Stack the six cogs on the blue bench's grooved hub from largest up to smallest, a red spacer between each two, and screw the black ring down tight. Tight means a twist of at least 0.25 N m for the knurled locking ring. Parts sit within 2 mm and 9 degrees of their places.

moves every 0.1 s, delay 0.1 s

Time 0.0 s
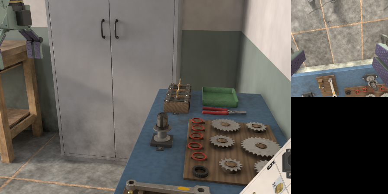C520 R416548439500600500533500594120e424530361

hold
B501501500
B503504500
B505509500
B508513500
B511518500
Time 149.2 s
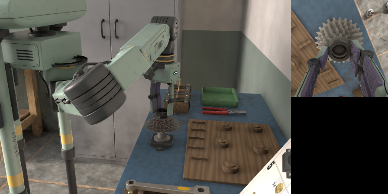C520 R514589463500600500423500564042e475550384

hold
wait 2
R500501499
hold
R500502499
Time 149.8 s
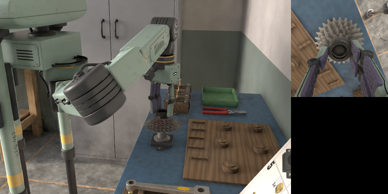C520 R514590463500600500423500564042e475550384

hold
R499501500
R499501500499500500500
R500500500
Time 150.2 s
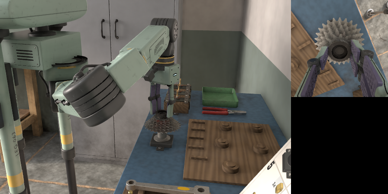C520 R514591463500600500423500564042e475551383

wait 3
R500500499
hold
R500501499
hold
hold
R500501500500508500500
R500501500500517500500
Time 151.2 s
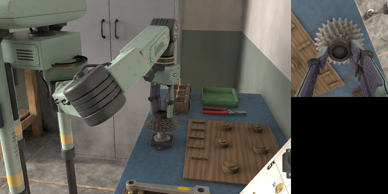C520 R514591463500600500424500565042e475550384

R500501500500529500500e487480502
R500501500500539500500
R500501500500542500500e487480504
R500501500500543500500e493490502
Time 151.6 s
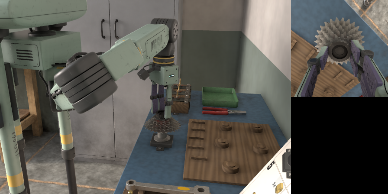C520 R514591463500600500464500593042e469541385

R500501500500543500500e500501500
R500501500500543500500e501501500
R500501500500543500500e500500500
R499501500500543500500e501502499
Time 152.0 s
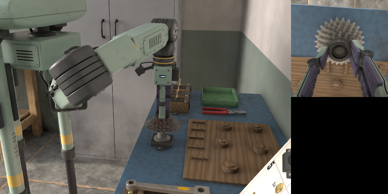C520 R513591463500600500521500598042e469541385

R499501500500544500500e500500500
R500501501500543500500e501500500
R500501501500543500500e501501500
R500501501500543500500e500500500
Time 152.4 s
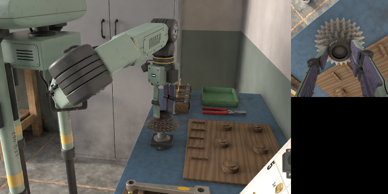C520 R513591463500600500576500565042e469541385

R500501501500543500500e502503499
R500501501501544500500e498498500
R500501500501543500500e497497500
R500501500500540500500e497496501
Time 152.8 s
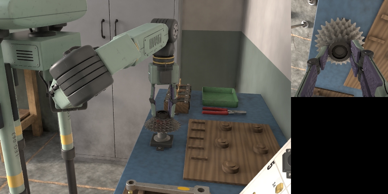C520 R513591463500600500600500496042e468540385

R500501500500525500500
R500501500500509500500
hold
hold
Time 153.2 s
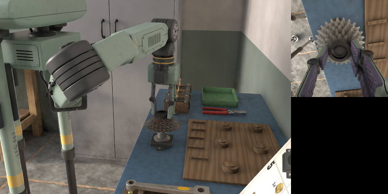C520 R513591463500600500594500466042e468539385

R500501500500520500500e503505498
R500501500500541500500e505508498
R500501501500548500500e505507498
R500501501500548500500e500499500
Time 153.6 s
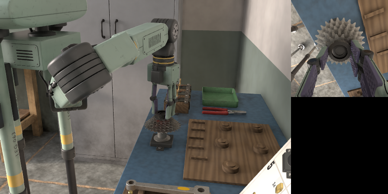C520 R513591463500600500574500432042e469541385

R500501500500549500500e499498500
R500501500500550500500e501503499
R500501500500548500500e501502500
R500501500500549500500e500500500
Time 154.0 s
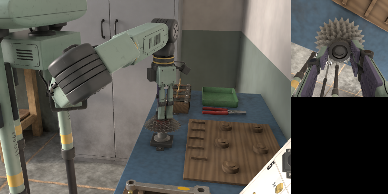C520 R513591463500600500518500402042e469541385

R500501500500549500500e500500500
R500501500500548500500e499499500
R500501500500547500500e499500500
R500501500500548500500e502504499
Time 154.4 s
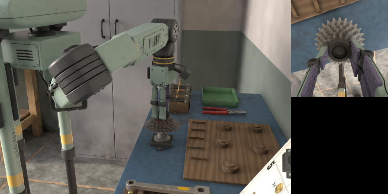C520 R513591463500600500439500421042e469540385

R500501500500548500500e499499500
R499501500500548500500e497496501
R499501500500549500500e491488503
R499501499500546500500
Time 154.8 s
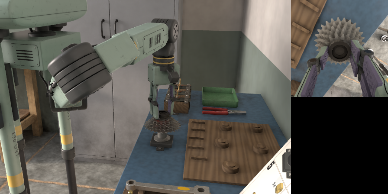C520 R513591463500600500402500482042e467538386

R499501499500529500500
hold
hold
hold
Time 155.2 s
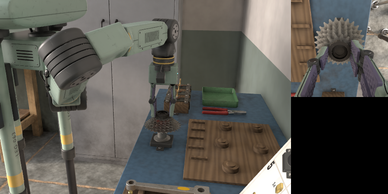C520 R513591463500600500402500517042e464534387

R499501500500500500515
R499501500500500500512
hold
hold
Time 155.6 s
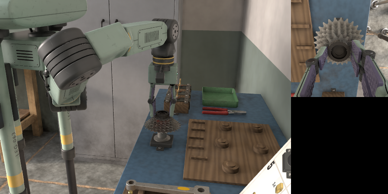C520 R513591463500600500402500518053e464534387

hold
hold
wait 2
R500500500500477500500e511516495
R500500500500455500500
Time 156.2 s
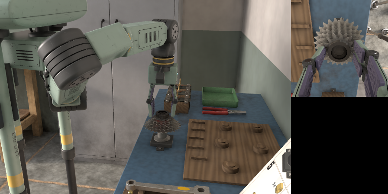C520 R513591463500600500400500503054e466536386

R501500499500448500500
R501500500499447500500e523533494
R500500500499448500500e516521498
R500501500500448500500e506509499
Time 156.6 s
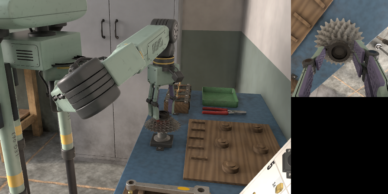C520 R514591463500600500428500430054e474549384

R499500500500449500500e502503500
R500500501500448500500e502501501
R500500500500447500500e502502501
R500500500500448500500e501501500
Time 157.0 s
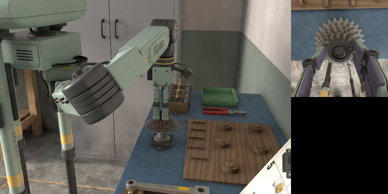C520 R513591463500600500500500400054e475550384

R500500500500448500500e498497500
R500500500500447500500e498496501
R500500500500448500500e500500500
R500500500500447500500e500501499
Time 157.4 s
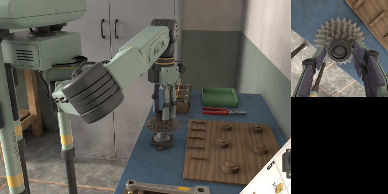C520 R513591463500600500572500431054e475550384

R500500500500448500500e498497500
R500500500500448500500e501502500
R500500500500448500500e502505499
R500500500500448500500e500500500
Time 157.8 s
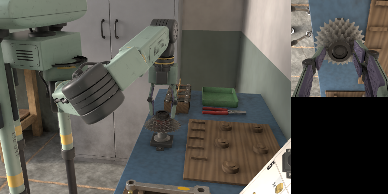C520 R513591463500600500600500502054e475550384

R500500500500447500500e498496500
R500500500500447500500e499499500
R500500500500447500500e500500500
R500500500500449500500e498497500
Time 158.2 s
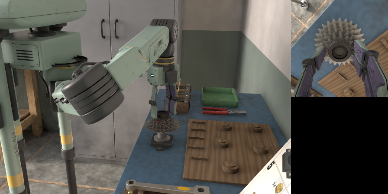C520 R513591463500600500567500574054e475550384

R500500500500448500500e502502500
R500500500500447500500e504506500
R501500500500448500500e500499501
R500500500500448500500e498496501
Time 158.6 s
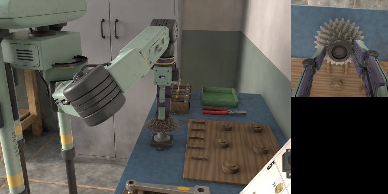C520 R514591463500600500493500600054e475550384

R499500500500448500500e502503500
R500500500500450500500
R500500500500461500500
R500500500500476500500
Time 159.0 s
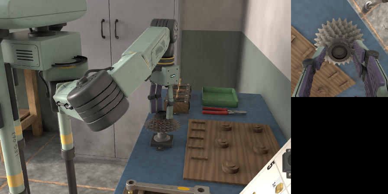C520 R513591463500600501430499571054e478556383

R500499500499489500500
Re500496501
R500500500500500500500
hold
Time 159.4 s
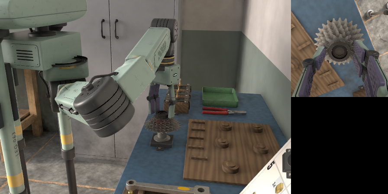C520 R513591463500600500423500564054e479557384

R500500500500500500478
hold
hold
hold
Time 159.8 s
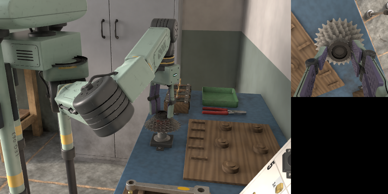C520 R513591463500600500423500564043e479557384

hold
hold
hold
hold
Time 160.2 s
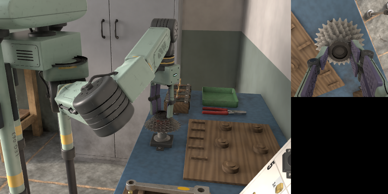C520 R513591463500600500423500564042e479556384

hold
hold
R500500501500508500500
R500501501500518500500
R500501501500531500500
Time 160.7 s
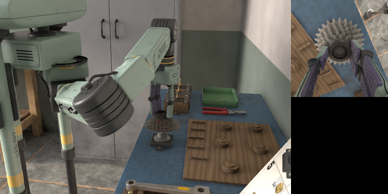C520 R513591463500600500429500570042e478555384

R500501501500543500500e482473500
R500501501500548500500
R500501501500550500500
R500501501500550500500e487481503
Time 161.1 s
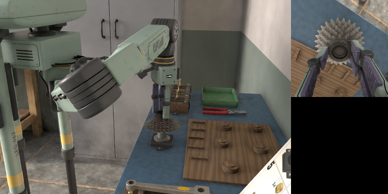C520 R513591463500600500486500599042e470542385

R500501501500549499500e493492501
R500501501500549499500e498498500
R500501501500549500500e502503499
R501501500500550500500e500499500
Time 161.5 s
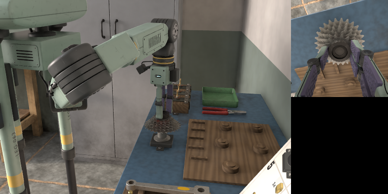C520 R513591463500600500548500588042e469540385

R501501500500549500500e498498500
R501501500500549500500e501502499
R501501500500549500500e503505498
R501501500500549500500e501503498
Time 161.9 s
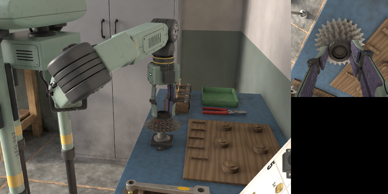C520 R513591463500600500598500522042e469541385

R500501500500549500500e500501499
R501501500500550500500e499500499
R501501500500549500500e499499500
R501501500500548500500e500500500
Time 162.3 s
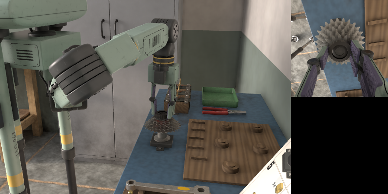C520 R513591463500600500586500449042e469540385

R500501500500549500500e502504499
R500501500500549500500e499500500
R500501500500548500500e498497500
R500501500500549500500e501502499
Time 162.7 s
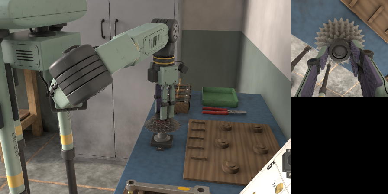C520 R513591463500600500528500404042e468540385

R500501500500549500500e503505499
R500501500500548500500e499499500
R500500500500549500500e498498500
R500500500500550500500e500501500
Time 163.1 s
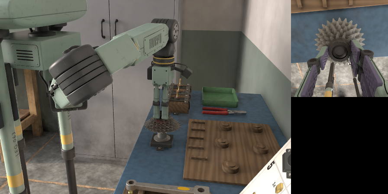C520 R513591463500600500456500410042e468540385

R499500500500549500500e501501500
R499500500500550500500e500500500
R499500500500549500500e496494502
R499500500500548500500e495493502
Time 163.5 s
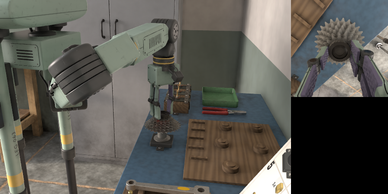C520 R514591463500600500406500466042e468539385

R500500500500545500500
R500500500500529500500e492488503
R500500500500510500500
hold
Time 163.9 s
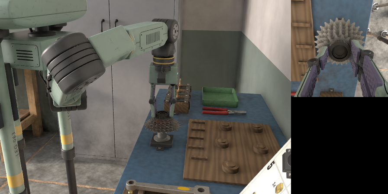C520 R513591463500600500401500517042e465536386

hold
R500500500500500500514
R500500500500500500512
hold
